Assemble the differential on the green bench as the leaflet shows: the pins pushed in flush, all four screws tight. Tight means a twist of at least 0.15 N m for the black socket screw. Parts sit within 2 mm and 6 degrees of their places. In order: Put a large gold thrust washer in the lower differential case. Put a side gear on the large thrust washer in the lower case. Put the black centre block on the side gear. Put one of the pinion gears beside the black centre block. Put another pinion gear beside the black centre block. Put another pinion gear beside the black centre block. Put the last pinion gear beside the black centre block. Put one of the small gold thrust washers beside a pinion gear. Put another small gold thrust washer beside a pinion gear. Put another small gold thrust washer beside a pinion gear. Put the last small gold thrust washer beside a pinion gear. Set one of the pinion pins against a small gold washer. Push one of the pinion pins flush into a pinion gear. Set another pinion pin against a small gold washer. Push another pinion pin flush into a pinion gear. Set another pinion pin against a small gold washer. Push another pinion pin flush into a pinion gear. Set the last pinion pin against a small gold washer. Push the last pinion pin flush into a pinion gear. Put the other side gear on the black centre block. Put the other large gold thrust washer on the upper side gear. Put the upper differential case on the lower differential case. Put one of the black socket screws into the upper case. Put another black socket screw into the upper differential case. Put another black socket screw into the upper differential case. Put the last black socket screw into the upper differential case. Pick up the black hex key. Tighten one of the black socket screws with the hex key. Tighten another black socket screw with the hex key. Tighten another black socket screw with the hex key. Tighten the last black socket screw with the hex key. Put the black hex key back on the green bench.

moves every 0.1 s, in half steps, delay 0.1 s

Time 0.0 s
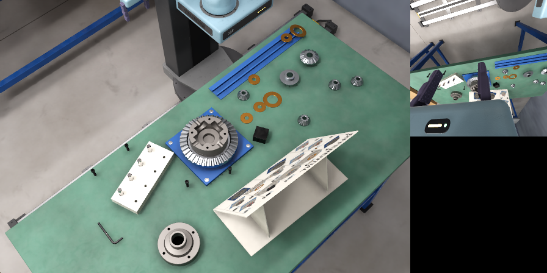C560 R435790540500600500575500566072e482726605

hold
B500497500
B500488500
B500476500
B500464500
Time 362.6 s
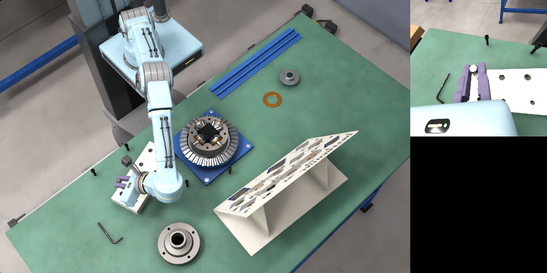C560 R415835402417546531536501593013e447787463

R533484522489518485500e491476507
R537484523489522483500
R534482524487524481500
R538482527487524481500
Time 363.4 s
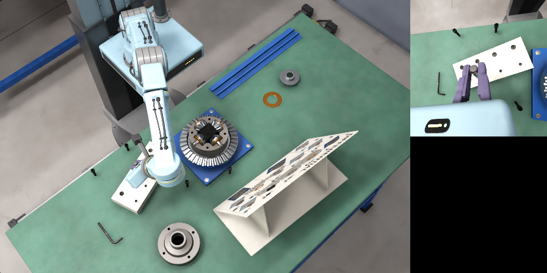C560 R432827413447573543567504575013e443772470

R543480523487524481500
R543482523485524483500
R543484523483526485500
R544488525483526489500
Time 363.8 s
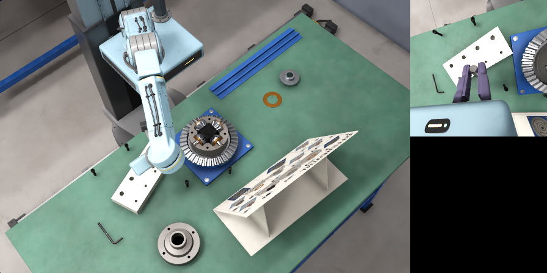C560 R440824418463583543578502562013e441765474

R544492525482526493500
R544494527480526495500
R542496527480526497500
R544496525482528497500e498464534
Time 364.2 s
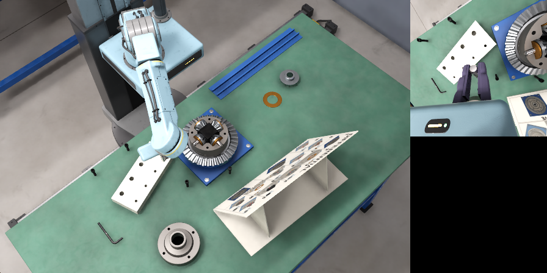C560 R451822424478591535590505543013e441755484

R544496525480528497500
R542496527480528497500
R544498529480526497500
R544498527480526497500
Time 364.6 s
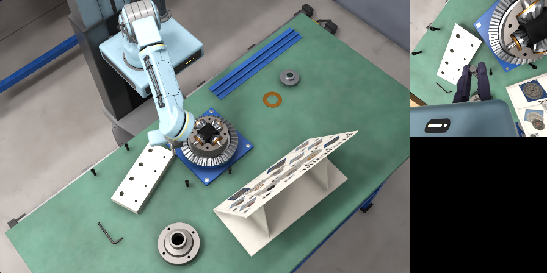C560 R461821430487596525597508522013e442747492

R542496527482526497500
R542494527482528497500
R542496527480528497500
R542496527480526497500
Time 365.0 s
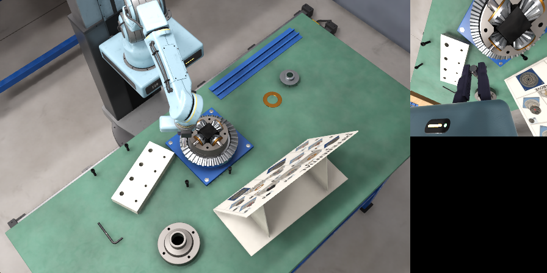C560 R471820436493599513600507500013e444741501

R542496525480526497500
R544496525480526497500
R544498529480528497500
R542500529482528499500
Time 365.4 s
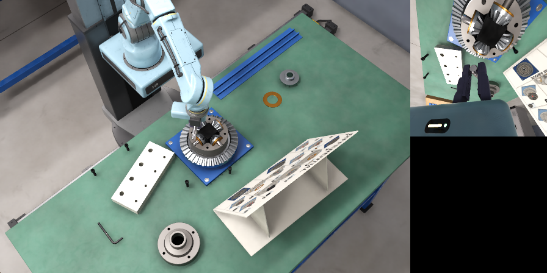C560 R480820442497600499598503479013e447737510

R538506529484528503500
R540512529484528505500
R540514529483528507500
R538514531485528509500
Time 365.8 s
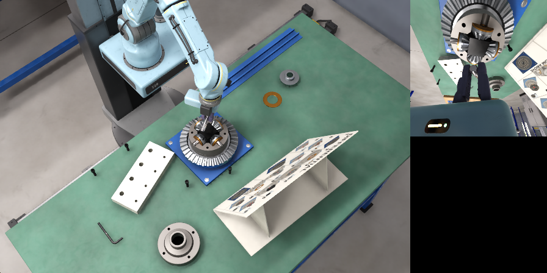C560 R488821448494599488592501460013e451736515

R538518533487528509500
R538518531485530509500
R536518529485528509500
R534516526487526509500
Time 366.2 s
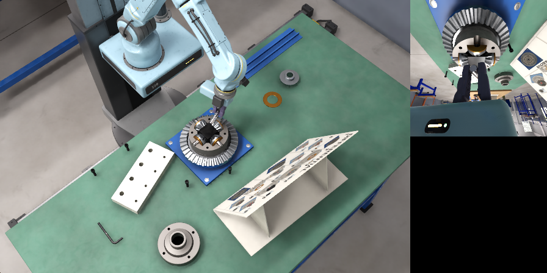C560 R497825454483596480581501441013e460737521

R530518524489524507500
R529524522489520507500
R517530513494514506500
R510534505498508502500
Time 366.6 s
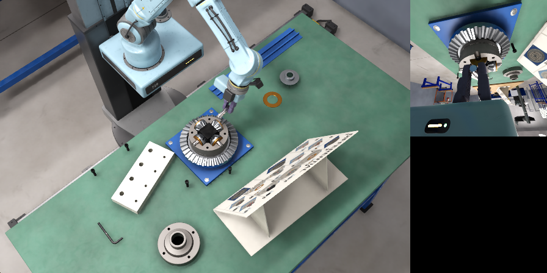C560 R504830460472593475568500427013e471742524

R500532500
R498526500
R498520498
R500514498
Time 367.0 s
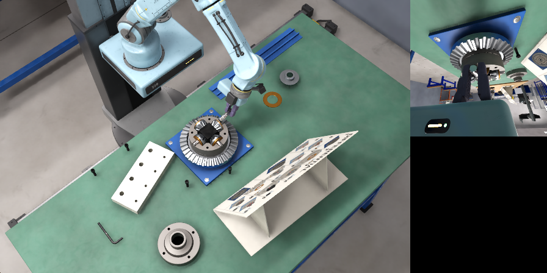C560 R504837460472593475566500425013e474744523

R500506500
R500502500
hold
hold
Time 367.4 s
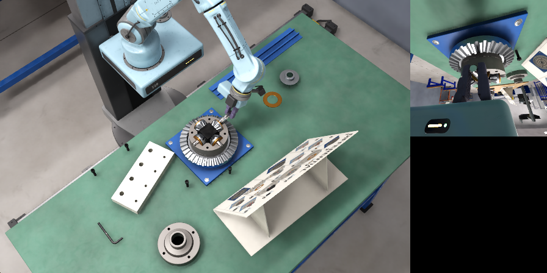C560 R504838460472593475566500425013e474744523

hold
R500502500
R498506500
R496508498
R498510498
R498510500
